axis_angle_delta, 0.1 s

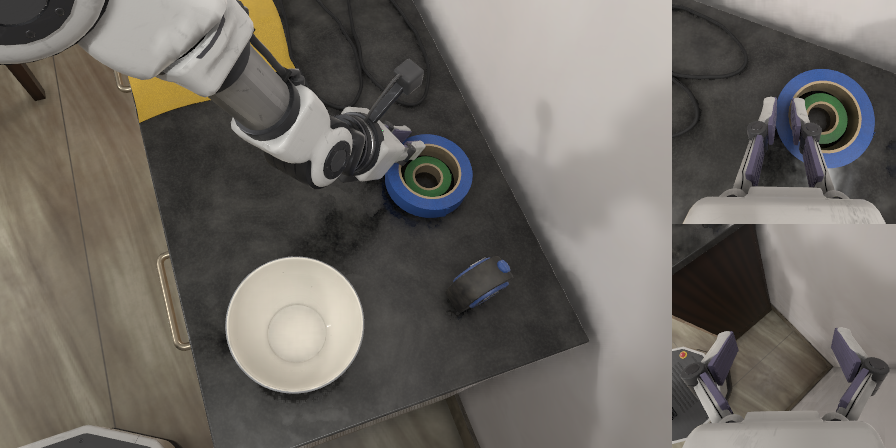R 616 -317 202, 51 54 -67, 75 -66 4, 96. L 727 386 46, 68 25 -69, 34 -94 0, 15. Camera 500 64 644, 16 37 -92, 95 -32 3

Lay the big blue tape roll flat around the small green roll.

right position: 0.0 0.0 0.0; rotation: -0.11 -0.95 -0.30 0.1
left position: 0.0 0.0 -0.6; rotation: -0.63 -0.77 0.03 0.2; gripper: 0.0
